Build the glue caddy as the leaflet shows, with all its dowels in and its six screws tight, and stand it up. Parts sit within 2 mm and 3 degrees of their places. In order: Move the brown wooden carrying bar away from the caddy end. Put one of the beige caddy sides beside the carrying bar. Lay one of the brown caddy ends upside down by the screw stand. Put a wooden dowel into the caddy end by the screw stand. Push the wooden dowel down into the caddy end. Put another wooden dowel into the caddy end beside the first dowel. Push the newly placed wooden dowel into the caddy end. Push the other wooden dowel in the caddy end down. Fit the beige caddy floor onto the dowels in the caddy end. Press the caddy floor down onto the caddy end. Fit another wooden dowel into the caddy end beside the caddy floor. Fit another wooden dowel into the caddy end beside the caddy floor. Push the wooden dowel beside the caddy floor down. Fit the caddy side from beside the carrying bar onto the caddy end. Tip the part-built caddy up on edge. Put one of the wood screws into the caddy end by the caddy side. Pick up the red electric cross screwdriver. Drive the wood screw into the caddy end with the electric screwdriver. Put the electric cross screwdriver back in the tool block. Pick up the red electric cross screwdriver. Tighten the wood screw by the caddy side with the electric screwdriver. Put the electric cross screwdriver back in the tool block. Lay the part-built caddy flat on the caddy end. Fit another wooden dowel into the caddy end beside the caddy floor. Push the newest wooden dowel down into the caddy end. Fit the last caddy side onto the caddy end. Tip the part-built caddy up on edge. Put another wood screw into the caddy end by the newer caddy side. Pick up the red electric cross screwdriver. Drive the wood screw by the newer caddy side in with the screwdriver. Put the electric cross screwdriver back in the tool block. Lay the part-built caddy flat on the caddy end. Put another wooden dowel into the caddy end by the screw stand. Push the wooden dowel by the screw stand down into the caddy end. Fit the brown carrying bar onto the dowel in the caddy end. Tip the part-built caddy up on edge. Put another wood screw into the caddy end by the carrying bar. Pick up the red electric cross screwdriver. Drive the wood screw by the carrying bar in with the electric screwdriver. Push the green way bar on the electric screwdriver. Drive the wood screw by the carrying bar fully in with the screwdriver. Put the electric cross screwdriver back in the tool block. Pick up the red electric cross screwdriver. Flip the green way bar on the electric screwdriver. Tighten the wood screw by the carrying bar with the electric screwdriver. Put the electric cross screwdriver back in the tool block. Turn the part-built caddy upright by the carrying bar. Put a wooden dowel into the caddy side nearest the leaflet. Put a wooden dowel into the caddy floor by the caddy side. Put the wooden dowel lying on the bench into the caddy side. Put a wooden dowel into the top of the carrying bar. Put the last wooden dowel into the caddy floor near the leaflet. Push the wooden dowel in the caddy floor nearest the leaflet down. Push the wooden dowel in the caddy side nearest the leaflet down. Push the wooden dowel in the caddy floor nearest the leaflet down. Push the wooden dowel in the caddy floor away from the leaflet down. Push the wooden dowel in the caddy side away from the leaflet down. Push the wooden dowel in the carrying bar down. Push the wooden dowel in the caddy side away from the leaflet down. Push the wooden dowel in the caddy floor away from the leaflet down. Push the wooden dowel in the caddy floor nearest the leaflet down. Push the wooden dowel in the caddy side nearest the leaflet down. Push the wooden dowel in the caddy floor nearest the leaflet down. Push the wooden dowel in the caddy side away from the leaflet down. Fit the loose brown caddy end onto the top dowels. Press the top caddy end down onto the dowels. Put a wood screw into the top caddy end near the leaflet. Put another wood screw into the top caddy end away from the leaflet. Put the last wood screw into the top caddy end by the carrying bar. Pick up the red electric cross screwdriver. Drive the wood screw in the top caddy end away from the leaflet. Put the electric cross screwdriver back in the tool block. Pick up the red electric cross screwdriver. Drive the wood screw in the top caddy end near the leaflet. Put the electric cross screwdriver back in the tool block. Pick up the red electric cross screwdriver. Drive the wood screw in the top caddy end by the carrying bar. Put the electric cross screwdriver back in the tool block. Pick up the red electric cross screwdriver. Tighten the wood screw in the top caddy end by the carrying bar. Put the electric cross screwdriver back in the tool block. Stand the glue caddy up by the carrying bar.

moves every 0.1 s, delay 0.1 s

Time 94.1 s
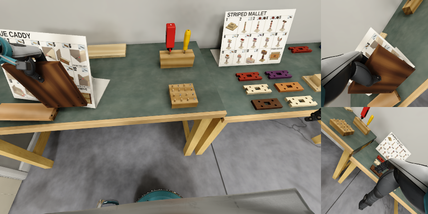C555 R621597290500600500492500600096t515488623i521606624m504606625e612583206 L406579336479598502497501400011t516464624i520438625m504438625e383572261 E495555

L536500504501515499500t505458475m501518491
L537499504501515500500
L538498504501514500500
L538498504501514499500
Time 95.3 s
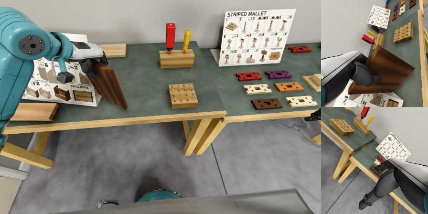C555 R621597290500600500492500600096t515488623i521606624m504606625e612583206 L448581340486597519436506423011t516464624i520438625m505438625e397576274 E495555

L516501500503514501500
L516503499502514501500
L515503499503514501500
L514502499503515501500
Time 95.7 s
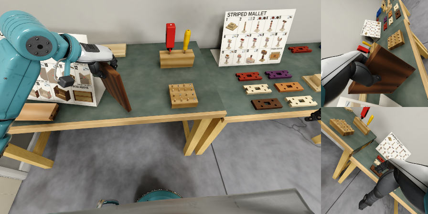C555 R621597290500600500492500600096t515488623i521606624m504606625e612583206 L455582341488596526421507439011t516464624i520438625m505438625e398577274 E495555

L514502499502515501500
L516502499503514501500
L517502499503514501500
L516501499503514502500
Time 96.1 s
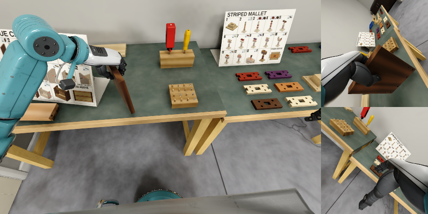C555 R621597290500600500492500600096t515488623i521606624m504606625e612583206 L462583340493595532410508457011t516464624i520438625m505438625e400577276 E495555

L515501499502514502500
L515501500502514501500
L514501500503514501500
L513503499504514503500
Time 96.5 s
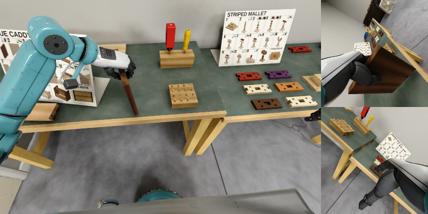C555 R621597290500600500492500600096t515488623i521606624m504606625e612583206 L469584341498593536403506478011t516464624i520438625m505438625e403576278 E495555

L511504498505513504500
L509503496506512505500t504458475i500531484m500517492
L508503495506512506500
L507503494507512506500
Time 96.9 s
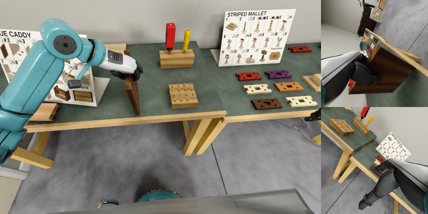C555 R621597290500600500492500600096t515488623i521606624m504606625e611583206 L473586340499590543400501497011t515464624i520438625m504438625e404576279 E495555

L507503495506511505500
L504502497504506503500
hold
L500499499
